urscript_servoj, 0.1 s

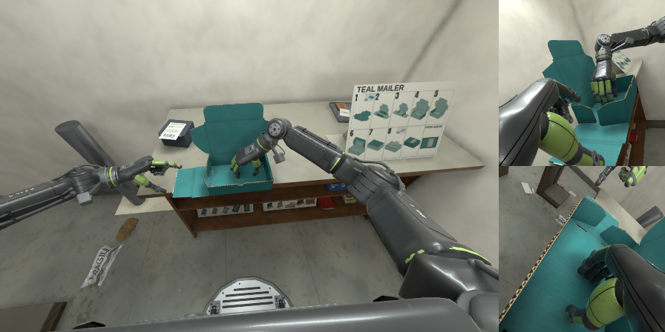R joints 62 23 -64 76 89 -71 -50, 507 -22 837, 0 0 -100, -4 100 0, 49, tips 15 16 124, 21 81 125, 4 80 125, -13 83 122, -28 85 109. L joints 73 70 -101 89 4 51 83, 454 236 901, 3 -72 -70, -50 59 -63, 60, tips 15 4 125, 15 -98 126, 6 -44 74, -10 -40 66, -21 -39 60. Torso joints 385. Base. Head -4 49. Camera 98 -3 1351, 66 -5 -75, -7 -100 0
servoj([1.0778, 0.3935, -1.1133, 1.3209, 1.5535, -1.2402, -0.8743]) # right
rq_move(125) # right
set_thumb([0.015, 0.016, 0.124]) # right
set_index([0.021, 0.081, 0.125]) # right
set_middle([0.004, 0.080, 0.125]) # right
set_ring([-0.013, 0.083, 0.122]) # right
set_little([-0.028, 0.085, 0.109]) # right
servoj([1.2665, 1.2300, -1.7544, 1.5450, 0.0638, 0.8824, 1.4501]) # left
rq_move(96) # left
set_thumb([0.015, 0.004, 0.125]) # left
set_index([0.015, -0.098, 0.126]) # left
set_middle([0.006, -0.044, 0.074]) # left
set_ring([-0.010, -0.040, 0.066]) # left
set_little([-0.021, -0.039, 0.060]) # left
set_torso([0.385])
set_base([0.000, 0.000, 0.0000])
set_head([-0.0687, 0.8501])

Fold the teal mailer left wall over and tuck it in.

servoj([1.0644, 0.3930, -1.1192, 1.3109, 1.5479, -1.2319, -0.8871]) # right
rq_move(126) # right
set_index([0.021, 0.080, 0.125]) # right
set_middle([0.004, 0.081, 0.125]) # right
servoj([1.2518, 1.2380, -1.7445, 1.5351, 0.0099, 0.9097, 1.3435]) # left
set_thumb([0.015, 0.003, 0.124]) # left
set_index([0.015, -0.097, 0.126]) # left
set_middle([0.006, -0.044, 0.073]) # left
set_ring([-0.010, -0.040, 0.065]) # left
set_base([0.000, 0.000, -0.0002])
